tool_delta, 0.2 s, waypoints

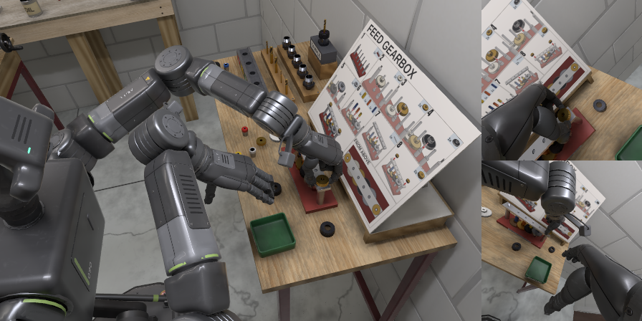R -64 571 423, 0 100 0, 99 0 14, 96, tips 15 -12 123, 21 106 124, 4 106 125, -13 107 122, -28 104 102. L 124 673 525, 0 100 0, -100 0 5, 12, tips 15 -28 124, 16 -66 126, 7 -44 68, -10 -40 59, -21 -40 54. Base. Camera 782, -8 74 66, 99 10 0

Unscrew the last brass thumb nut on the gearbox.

R500500500500500500500 L500500499500499455488t501488497i502514495m500500497r500499497l500499498 B500500500
